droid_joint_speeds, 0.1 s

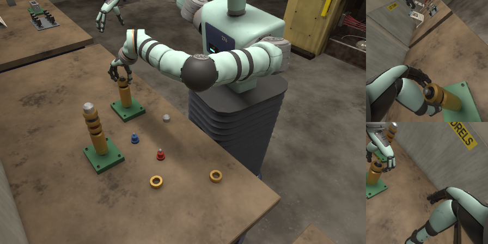R joints 114 110 -84 127 -105 76 -168, 424 -320 268, -1 0 -100, 98 20 0, 81, tips 13 -10 103, 18 89 104, 3 89 105. L joints 103 34 -79 97 95 -64 55, 476 -101 153, -1 1 -100, -59 81 1, 43, tips 12 -11 105, 21 -67 105, 5 -68 105. Torso joints 230. Base. Camera 692 733 705, -37 -63 -68, -87 50 0

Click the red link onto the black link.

[0.00, 0.00, 0.00, 0.00, 0.00, 0.00, 0.00, 0.00, 0.000, 0.000, 0.000, 0.000, 0.000, 0.000, 0.000, 0.000, 0.000, 0.07, -0.01, 0.00, 0.00, 0.08, -0.07, 0.09, 0.35, 0.010, -0.002, 0.000, -0.010, 0.009, 0.000, 0.000, 0.010, 0.000, 0.000, 0.000, 0.000, 0.00]
